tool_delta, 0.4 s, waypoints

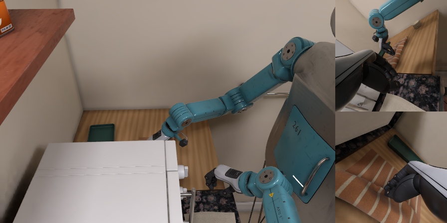R -38 775 721, 10 100 0, -100 10 -1, 0, tips 13 40 123, 20 50 125, 4 50 123. L 160 704 535, -18 97 17, 72 25 -65, 18, tips 15 -31 125, 21 -63 126, 4 -63 125. Base. Camera 1704, 0 60 80, 100 0 0

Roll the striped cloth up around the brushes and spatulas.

R500505494498500500509t502488501i501513501m500518503 L500500500500500500501t500500500i500500500m500500500 B500500500
